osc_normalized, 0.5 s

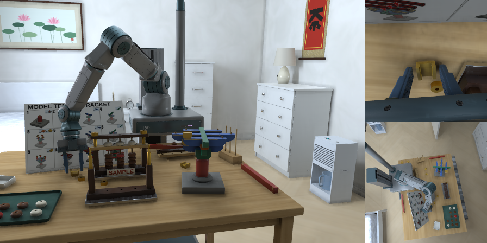R 347 -375 785, 30 7 -95, -21 98 0, 44. Base. Camera 1556 -215 1217, -95 22 -20, 23 97 1

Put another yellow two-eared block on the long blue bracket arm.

[0.001, 0.002, -0.042, 0.000, 0.000, 0.000, 0.20, 0.000, 0.000, 0.000]
